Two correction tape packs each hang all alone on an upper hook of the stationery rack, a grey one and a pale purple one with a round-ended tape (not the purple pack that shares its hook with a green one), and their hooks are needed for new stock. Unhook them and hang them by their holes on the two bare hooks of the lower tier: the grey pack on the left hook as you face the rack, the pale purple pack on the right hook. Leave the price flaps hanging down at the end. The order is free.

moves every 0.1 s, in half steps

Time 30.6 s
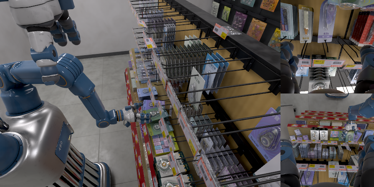C543 R460531314501600497483503599115t500428616i515570617m485570617e400519288 L498652380595512529469519593108t500566617i515436618m485436618e429572359

L469408436526488516500t500499499i500501499m500502499
L481408437519490511500t500499498i500502499m500503499
L497410436514494505500
L508412434507496500500t500498499i500502499m500502499
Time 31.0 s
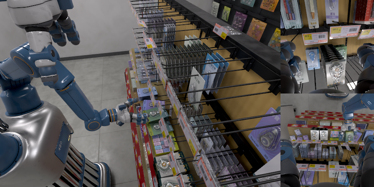C543 R460531314501600498483502599115t500428616i515570617m485570617e400518288 L494635368592515537462503593102t500563617i515438618m485439618e418554351

L513414433504496498500t500494501i500504501m500505501
L515414434502496497500t500485502i500511501m500512501
L515414434t500499500i500501500m500501500
L514412436501498496500t500503499m500497499
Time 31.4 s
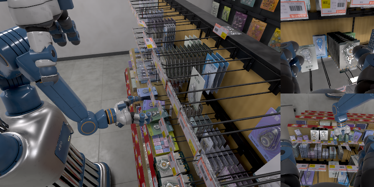C543 R460531314501600498483503599115t500428616i515570617m485570617e400518288 L497616353591513540460500592089t500555617i515443619m485445618e409545348

L517412438501498496500m500494499
L527418445502500494500
L537424452502502494500
L541428456503504492500
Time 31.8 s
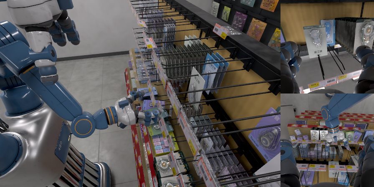C543 R460531314501600498483503599115t500428616i515570617m485570617e400518288 L503596339591509540460501591097t500560616i515441618m485441617e405541346

L539434459503506492500t500501500
L523460475
L507486490
hold
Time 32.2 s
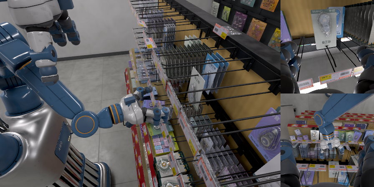C543 R460531314501600498483503599115t500428616i515570617m485570617e400518288 L509587333592506538462501592098t500561616i515441618m485440617e406542346

hold
hold
hold
L527498510502498497500
L559496520502498494500
